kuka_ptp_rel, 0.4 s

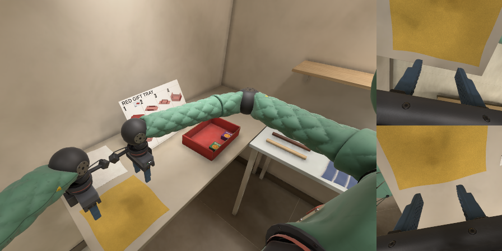R joints 86 0 -89 100 85 -91 -13, 574 297 130, 0 0 -100, 92 38 0, 56. L joints 121 91 -125 133 -93 87 -25, 498 477 130, 0 0 -100, -93 -37 0, 55. Torso joints 626. Base. Camera 79 349 701, 73 -36 -58, -42 -91 3

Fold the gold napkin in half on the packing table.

R: PTP_REL {A1 -3.95, A2 -0.15, A3 -4.28, A4 -1.38, A5 -4.58, A6 3.78, A7 -0.59}
L: PTP_REL {A1 -6.25, A2 -1.86, A3 -4.41, A4 -1.50, A5 -6.62, A6 -8.54, A7 1.14}
